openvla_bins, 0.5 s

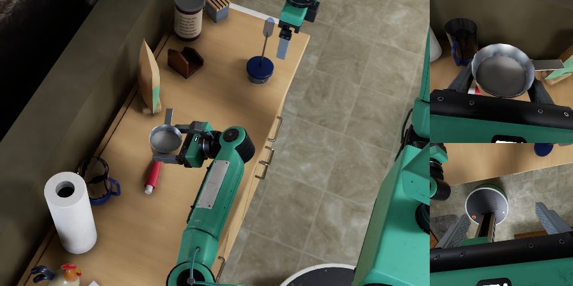R 171 -247 1443, -7 52 85, 37 -78 51, 110. L -128 1 1600, -87 -2 49, 31 -80 52, 79. Camera 1542, 7 -52 -85

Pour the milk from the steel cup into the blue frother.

128 128 128 128 128 128 255 74 140 119 132 98 79 160
